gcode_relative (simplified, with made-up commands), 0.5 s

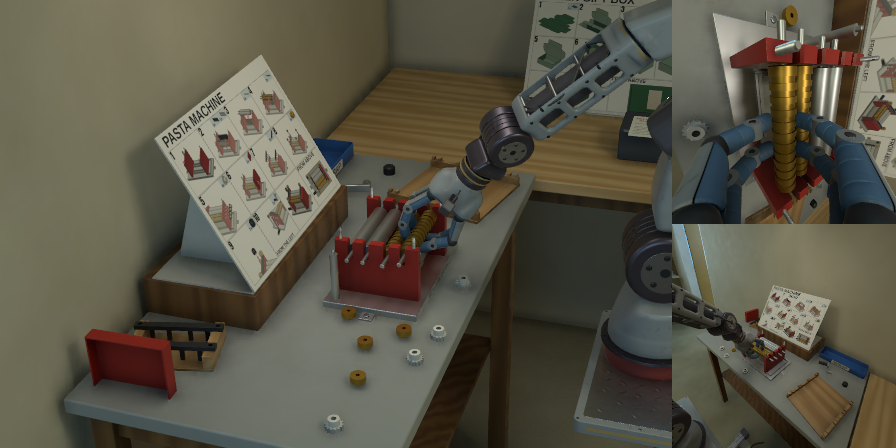R 727 46 94, 59 -1 -80, 80 0 59, 21, tips 19 -18 146, 18 19 146, -18 19 146, -18 -18 146. Base. Camera 256 1614 976, 33 -82 -46, -94 -35 -5

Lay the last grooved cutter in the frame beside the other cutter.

G91 G1 X1.2 Y-0.2 Z-0.3 A0.0 B0.0 C0.0 S23.9
M100 (thumb) 0.1 -23.1 9.8
M100 (index) 0.0 33.7 15.6
M100 (middle) 0.0 32.1 15.3
M100 (ring) 0.0 -33.3 15.1
